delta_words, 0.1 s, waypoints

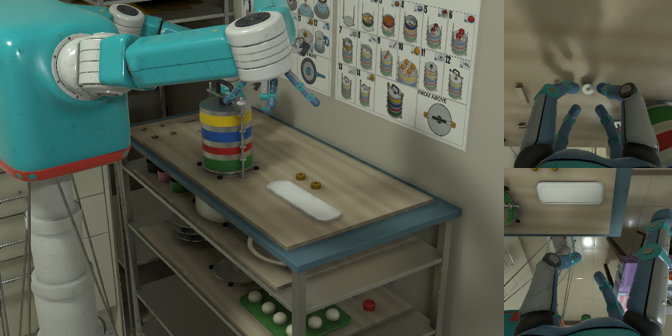R 27 460 1404, 0 100 0, -23 0 -97, 31, tips 0 -22 123, 96 0 109, 0 22 123, -90 0 114. L -72 690 1924, 1 100 1, 97 0 -23, 37, tips 0 26 123, 25 0 123, 0 -25 123, -25 0 123. Base. Camera 750, -1 39 92, 100 2 0

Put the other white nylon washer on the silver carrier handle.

R left 1 up 1 open 1t500501500i499500501m500501501r496500497 L down 32 cw 1 close 1t500499500i500500500m500500500r500500500
